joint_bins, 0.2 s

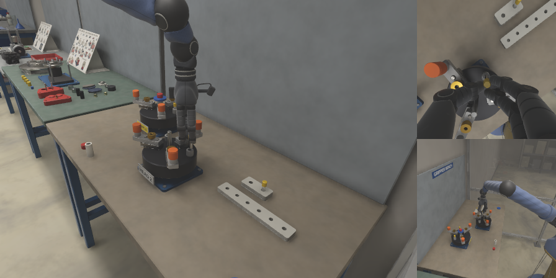R joints 122 12 101 100 62 28 -39, 500 -829 157, -5 -6 -100, -98 -20 6, 3, tips 0 -15 176, 15 15 178, -15 6 177. Torso joints 574. Base. Camera -198 -1003 540, 87 13 -48, 18 -98 5

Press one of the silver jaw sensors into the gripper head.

128 127 128 129 128 128 128 0 128 128 128 128 128 128 128 128 128 128 128 128 128
